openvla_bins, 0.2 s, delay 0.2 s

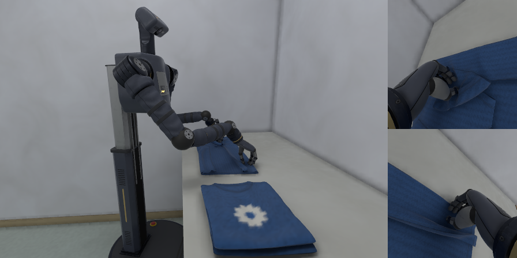R 283 178 1092, 1 97 23, 100 -1 3, 14, tips 15 32 124, 21 61 125, 4 61 125, -12 62 122, -28 64 109. L 178 89 1466, 1 98 22, -84 13 -53, 14, tips 15 -33 124, 21 -62 125, 4 -62 125, -13 -62 122, -27 -64 110. Base. Camera 447, -2 -97 -23

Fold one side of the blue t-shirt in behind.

126 127 128 128 128 128 255 129 106 125 128 147 125 128 147 125 128 138 129 128 141 125 126 128 126 128 128 128 255 128 149 125 128 107 125 128 107 126 128 112 128 128 116 126 128 128 128
